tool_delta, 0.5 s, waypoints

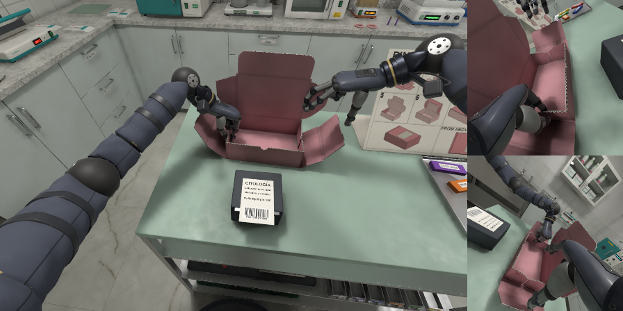R 244 337 441, -25 97 7, -93 -26 24, 96, tips 15 -12 123, 24 104 125, 6 106 125, -10 40 66, -22 39 59. L -12 472 489, 3 99 -15, -95 -2 -32, 0, tips 11 -40 124, 17 -50 125, 6 -45 63, -10 -42 53, -22 -42 50. Base. Head 0 49. Camera 1381, 0 75 66, 100 0 0

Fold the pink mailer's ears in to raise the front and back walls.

R490438505490496511477t500516501i500487500m500487500r500500500l500500500 L495502519496504499500t506476489i505523488m500500500r500499502l501501501 B500500500 E500499
